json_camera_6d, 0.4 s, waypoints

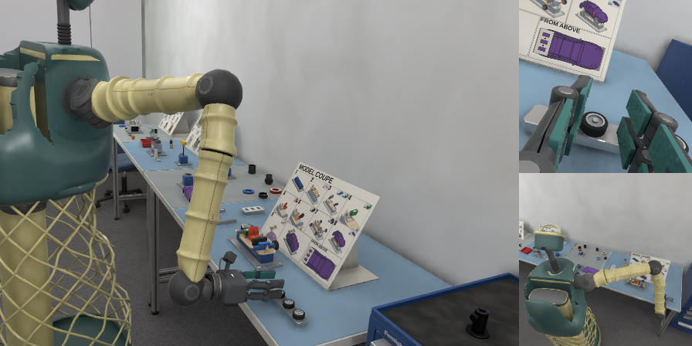R 32 290 1105, 88 9 46, 43 25 -87, 38. Base. Camera 1472, 6 -96 -26
{"arm": {"position": [0.032, 0.290, 1.105], "rotation": [0.192, -0.964, -0.184, 0.429, 0.251, -0.868], "gripper": 0.038}, "base": [0.000, 0.000, 0.000]}

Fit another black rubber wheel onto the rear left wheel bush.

{"arm": {"position": [0.030, 0.292, 1.107], "rotation": [0.194, -0.963, -0.189, 0.430, 0.256, -0.866], "gripper": 0.038}, "base": [0.000, 0.000, 0.000]}
